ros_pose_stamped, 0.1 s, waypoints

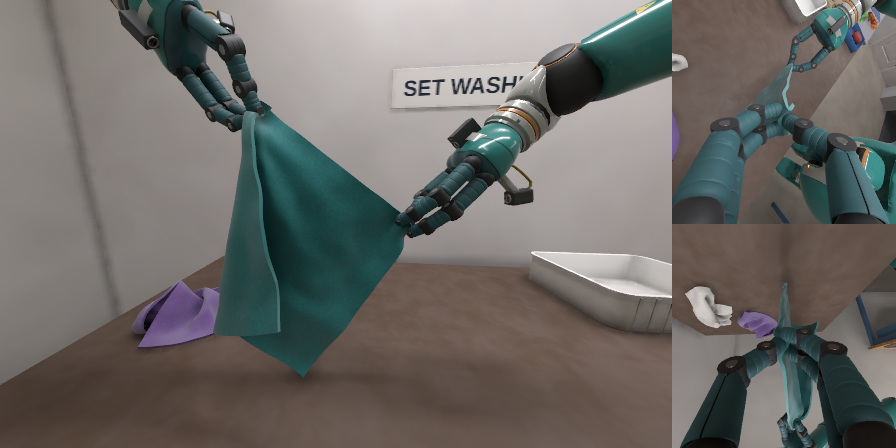R 503 -45 237, -10 70 -71, -99 -12 2, 0, tips 0 -6 146, 12 4 147, -12 5 147. L 466 150 370, 7 -69 -72, -63 -59 50, 0, tips 0 6 142, 12 -9 145, -12 -8 145. Base. Head 8 12. Camera 201 13 294, 97 14 -21, 14 -99 0
right_pose: {position: {x: 0.5028, y: -0.0450, z: 0.2366}, orientation: {x: -0.689, y: 0.615, z: 0.293, w: 0.248}}
right_gripper: {position: 0.0000}
right_thumb: {thumb_x: 0.0000, thumb_y: -0.0057, thumb_z: 0.1459}
right_index: {index_x: 0.0115, index_y: 0.0036, index_z: 0.1470}
right_middle: {middle_x: -0.0115, middle_y: 0.0050, middle_z: 0.1474}
left_pose: {position: {x: 0.4656, y: 0.1499, z: 0.3697}, orientation: {x: 0.878, y: -0.300, z: 0.154, w: 0.340}}
left_gripper: {position: 0.0000}
left_thumb: {thumb_x: 0.0000, thumb_y: 0.0056, thumb_z: 0.1422}
left_index: {index_x: 0.0115, index_y: -0.0092, index_z: 0.1453}
left_middle: {middle_x: -0.0115, middle_y: -0.0080, middle_z: 0.1453}
base: {forward: 0.0000, left: 0.0000, turn_left: 0.000}
head: {pan: 0.141, tilt: 0.210}

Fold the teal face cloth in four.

right_pose: {position: {x: 0.5050, y: -0.0576, z: 0.2479}, orientation: {x: -0.691, y: 0.625, z: 0.279, w: 0.233}}
right_thumb: {thumb_x: 0.0000, thumb_y: 0.0196, thumb_z: 0.1312}
right_index: {index_x: 0.0115, index_y: -0.0156, index_z: 0.1366}
right_middle: {middle_x: -0.0115, middle_y: -0.0156, middle_z: 0.1363}
left_pose: {position: {x: 0.4708, y: 0.1488, z: 0.3651}, orientation: {x: 0.866, y: -0.332, z: 0.165, w: 0.336}}
left_thumb: {thumb_x: 0.0000, thumb_y: -0.0092, thumb_z: 0.1343}
left_index: {index_x: 0.0115, index_y: 0.0055, index_z: 0.1385}
left_middle: {middle_x: -0.0115, middle_y: 0.0051, middle_z: 0.1392}
base: {forward: 0.0000, left: 0.0001, turn_left: 0.000}
